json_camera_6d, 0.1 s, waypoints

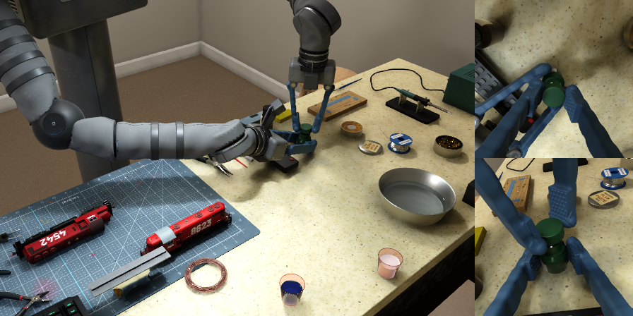R 161 -39 1130, 72 -2 69, 62 46 -63, 33. L 165 -79 1103, 0 81 58, 99 9 -13, 27. Camera 648, 0 -81 -58
{"right": {"position": [0.161, -0.039, 1.130], "rotation": [0.309, -0.887, -0.342, 0.622, 0.461, -0.633], "gripper": 0.033}, "left": {"position": [0.165, -0.079, 1.103], "rotation": [0.159, -0.576, 0.802, 0.987, 0.092, -0.129], "gripper": 0.027}}

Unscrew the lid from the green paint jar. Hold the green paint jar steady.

{"right": {"position": [0.160, -0.039, 1.129], "rotation": [0.305, -0.888, -0.343, 0.620, 0.459, -0.636], "gripper": 0.050}, "left": {"position": [0.158, -0.109, 1.123], "rotation": [0.489, -0.506, 0.710, 0.872, 0.287, -0.397], "gripper": 0.018}}
